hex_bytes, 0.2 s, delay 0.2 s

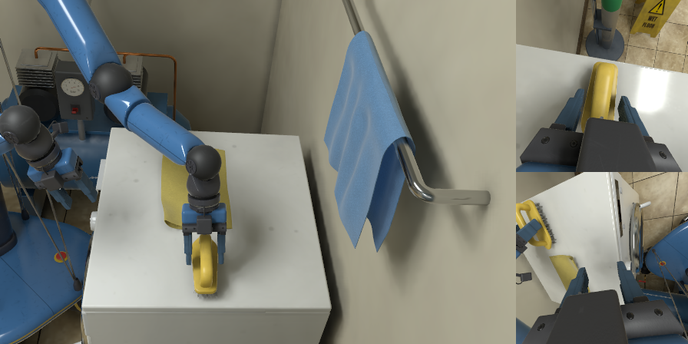R -276 965 879, 42 91 3, -91 42 -6, 51. L 7 1045 805, 9 91 -40, -100 7 -7, 60. Camera 1109, 8 69 72, 99 -12 0

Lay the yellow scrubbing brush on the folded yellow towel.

8007FF8008008008007498037FC807800800800C90
